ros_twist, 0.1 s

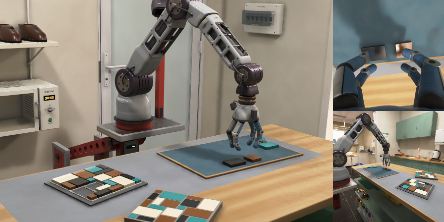R 854 97 75, 0 0 -100, 16 99 0, 55, tips 18 -36 147, 18 36 146, -18 36 147, -18 -36 147. Camera 1945 -1087 570, -77 59 -23, 60 80 2

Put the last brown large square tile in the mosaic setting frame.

twist: {linear: {x: 0.012, y: 0.123, z: -0.076}, angular: {x: -0.02, y: 0.01, z: 0.26}}
gripper: {position: 0.056}
thumb: {thumb_x: 0.000, thumb_y: 0.000, thumb_z: 0.000}
index: {index_x: 0.000, index_y: 0.000, index_z: 0.000}
middle: {middle_x: 0.000, middle_y: 0.000, middle_z: 0.000}
ring: {ring_x: 0.000, ring_y: 0.000, ring_z: 0.000}
